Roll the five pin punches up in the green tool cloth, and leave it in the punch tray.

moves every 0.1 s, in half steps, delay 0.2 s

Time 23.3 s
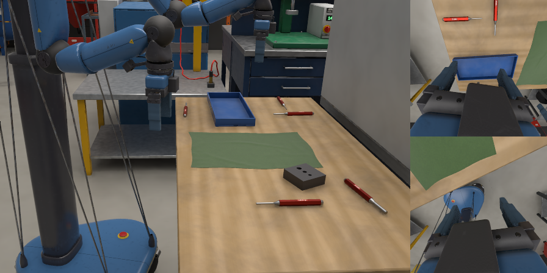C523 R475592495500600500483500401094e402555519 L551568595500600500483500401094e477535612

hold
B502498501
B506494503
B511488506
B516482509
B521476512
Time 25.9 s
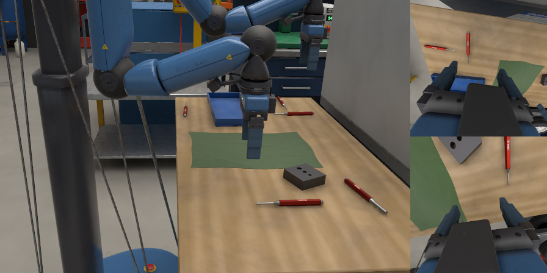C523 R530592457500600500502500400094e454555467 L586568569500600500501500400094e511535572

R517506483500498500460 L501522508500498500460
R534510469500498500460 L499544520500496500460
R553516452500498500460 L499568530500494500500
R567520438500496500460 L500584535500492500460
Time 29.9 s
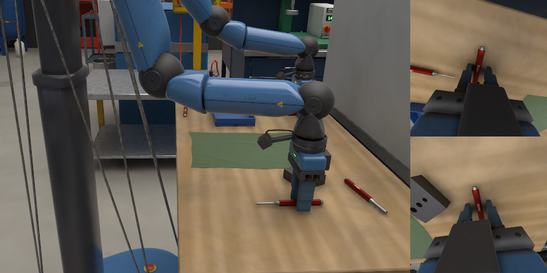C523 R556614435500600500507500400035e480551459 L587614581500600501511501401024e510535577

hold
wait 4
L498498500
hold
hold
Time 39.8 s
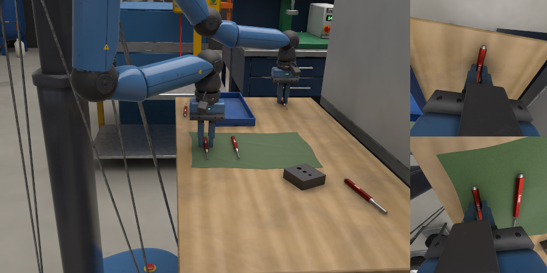C523 R505614510499600500600501505018e445554458 L579614615500600500600500504013e504538591

R523440484500498500500 L485438467
R548444466500496500500 L471446434
R572464447500494500500 L459468408
R588488436500494500500 L454492391
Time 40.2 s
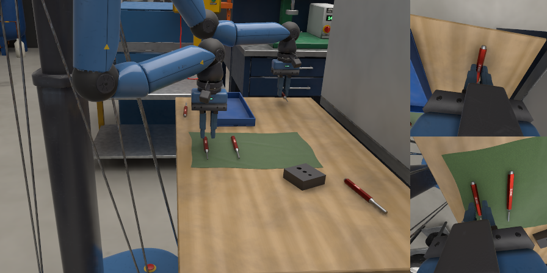C523 R508605508500600500600500506020e445554459 L577605612500600500600500504013e501540589

R597500433500494500500 L451502384
R599502434498492498500 L451504386
R597500433498492498500 L451506386
R595500431498492500500 L449504386
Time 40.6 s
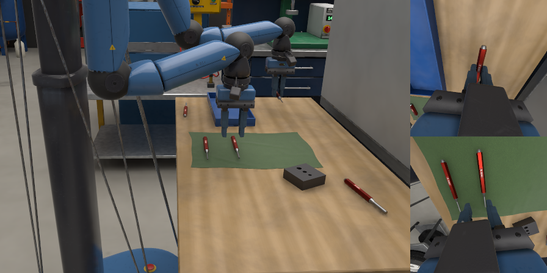C523 R526600495499600501599501510036e453555466 L568601590500600501600500504013e488548579

R597500431498492500500 L449504386
R597500431498492498500 L451504386
R597500431498494498500 L451504384
R597500433498494498500 L451504384
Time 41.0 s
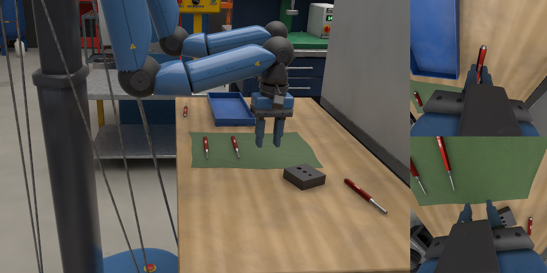C523 R547600480499600501599501516036e469554469 L557601565500600501600500504013e477552572

R597500433498492500500 L451504386498498500500
R597500431500492500500 L449504386
R597498433500492498500 L451504386
R592498437498492498500 L452504388
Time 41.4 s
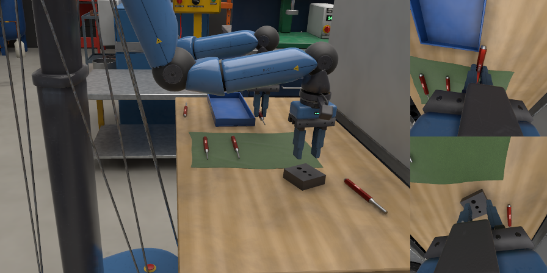C523 R568601465499600500598501522036e489548466 L546602540500600501600500505013e471553568

R576500446498494498500 L460504404
R558500459 L468502426
R532498479 L481500458
R511498494
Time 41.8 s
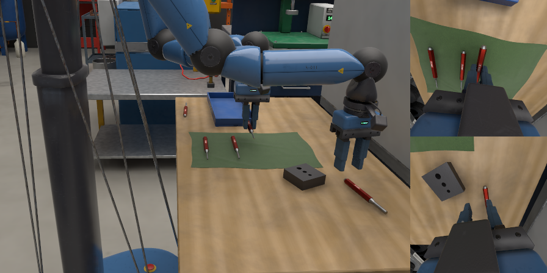C523 R588601452499600500596501527036e509537461 L536603516500600501600500505013e471552563

hold
R498498502500498500500
hold
R500500500
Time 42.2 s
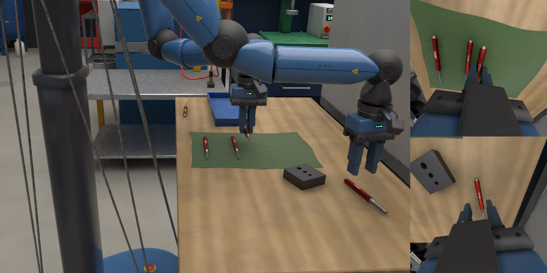C523 R592600449500600500596500527036e513534459 L533603511500600500600500505013e471552561

R500504500 L500502498
R502518502 L498514498
R503534505 L498528500
R503544505 L500534502
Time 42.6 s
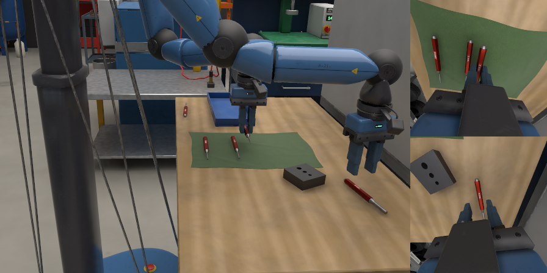C523 R592601449500600500596500528036e513534459 L533603511500600500600500505013e471552561

R501546504 L500532500
R502540502 L500528500
R500532500 L500524500
R500516500 L500514500
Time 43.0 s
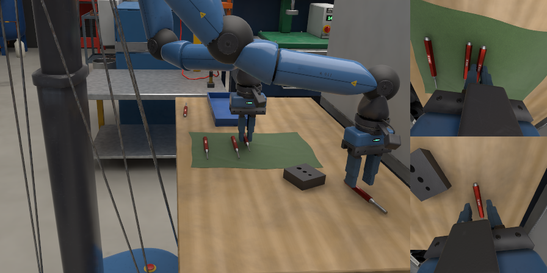C523 R592610450499600500596501528036e516531459 L533610511500600500600500505013e471552561

hold
hold
R500500500500500500464 L498500500500500500510
L500500500500500500505
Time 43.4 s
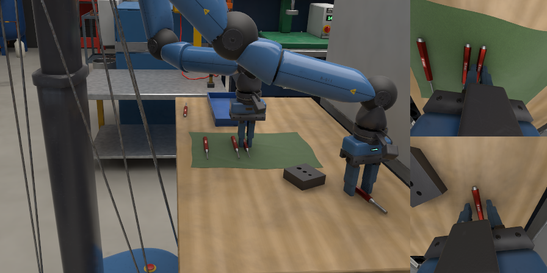C523 R593614450500600500596500528036e518530459 L533614511500600500600500505013e471552561

hold
hold
hold
hold
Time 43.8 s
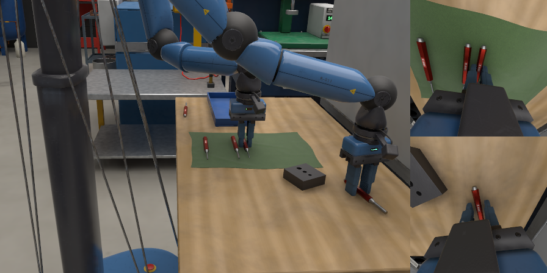C523 R593614450500600500596500528020e518530459 L533614511500600500600500505015e471552561

hold
hold
R498474500 L498472500
R495448503 L495446505500500500518
R476438520500502500500 L481438527
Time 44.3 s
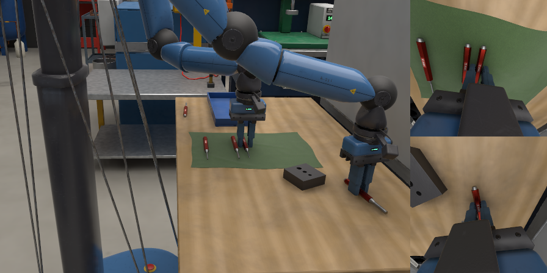C523 R593614450500600500596500528013e518530459 L533614511500600500600500505018e471552561

R450442542500504500500 L460444556
R426466562498506500500 L441466581
R412490574500508500500 L433490598
R407502580500508502500 L430500604502502502500
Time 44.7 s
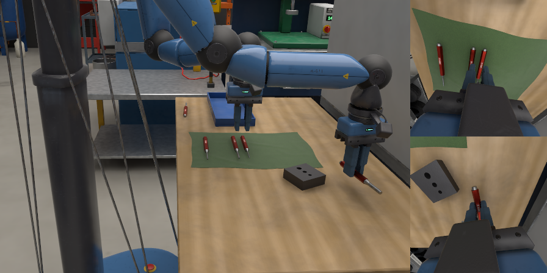C523 R587602454500600500596500527013e507538462 L529602517500600500600500505023e466553565

R408504578500508502500 L430500602
R408506576502510500500 L430500600
R408506576502510500500 L430502600500502500500
R408504578500508502500 L430502600
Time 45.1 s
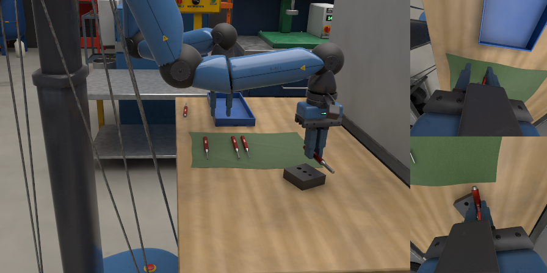C523 R568601471500600499598500521013e488549468 L514600539500600500600500504036e447554579

R408504578500508502500 L430500600
R408504578502508500500 L430500600
R408504578502508500500 L433500596502502500500
R408506576502508502500 L444500580
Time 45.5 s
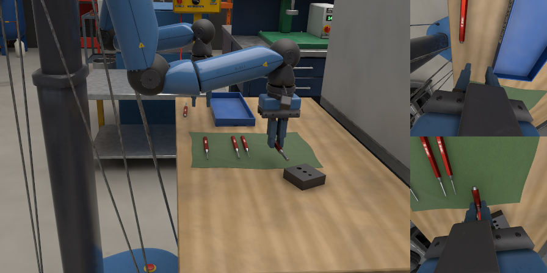C523 R547602487500600499599500514013e470553470 L499600561500600499600500503036e423549584

R413506572502508502500 L457500560
R427504561502508502500 L478500533
R445502547500506500500 L494502511
R469502527
